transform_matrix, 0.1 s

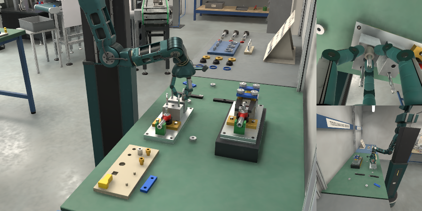R 18 375 101, 0 2 -100, 93 -37 -1, 22, tips 0 -19 152, 17 10 153, -17 10 152. Base. Camera 1375 529 699, -89 -18 -43, -19 98 -2
matrix: 0.370 0.929 -0.002 0.018 0.929 -0.370 0.019 0.375 0.017 -0.009 -1.000 0.101; gripper: 0.022; thumb: 0.000 -0.019 0.152; index: 0.017 0.010 0.153; middle: -0.017 0.010 0.152
base: 0.000 0.000 0.000

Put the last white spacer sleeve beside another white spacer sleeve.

matrix: 0.370 0.929 -0.002 0.018 0.929 -0.370 0.020 0.375 0.018 -0.009 -1.000 0.113; gripper: 0.024; thumb: 0.000 -0.020 0.152
